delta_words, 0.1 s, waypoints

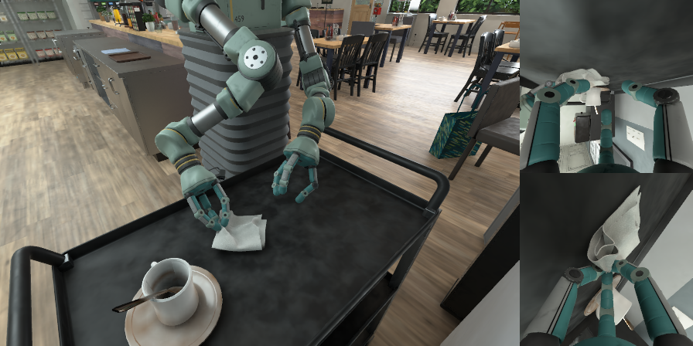R -109 443 424, 48 64 -61, 29 -77 -58, 1, tips 0 -6 148, 9 6 148, -7 6 148. L 60 405 489, -39 62 -68, 90 39 -16, 55, tips 0 34 146, 31 -18 147, -31 -18 146. Camera 1279, -1 57 82, 100 2 0

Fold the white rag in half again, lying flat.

R right 1 up 1 tipaway 0 open 37t500528481i466480470m534479469 L left 27 down 3 near 7 tipaway 4 tipright 3 close 10t500494500i495503500m505502500
